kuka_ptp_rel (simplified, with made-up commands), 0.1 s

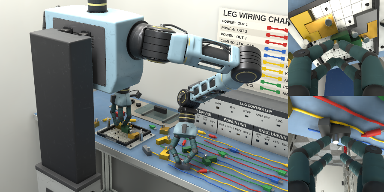R joints 76 48 -127 116 -99 74 -45, 215 -242 45, -45 -22 -86, 43 -90 0, 16, tips 19 -16 131, 19 16 131, -19 15 131, -19 -15 131. L joints 79 37 -123 122 -115 63 -17, 276 117 61, -10 1 -100, -34 -94 2, 5, tips 19 11 130, 19 -10 130, -19 -5 130, -19 5 130. Torso joints 853. Base. Camera -854 -944 787, 72 59 -37, 64 -77 1

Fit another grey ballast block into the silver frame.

R: GRIP(16.4)
L: PTP_REL {A1 -0.36, A2 -0.27, A3 -0.07, A4 -0.48, A5 -0.23, A6 -0.22, A7 0.00}
L: GRIP(0.0)
L: SET_index({index_x 0.0, index_y 0.9, index_z 0.0})
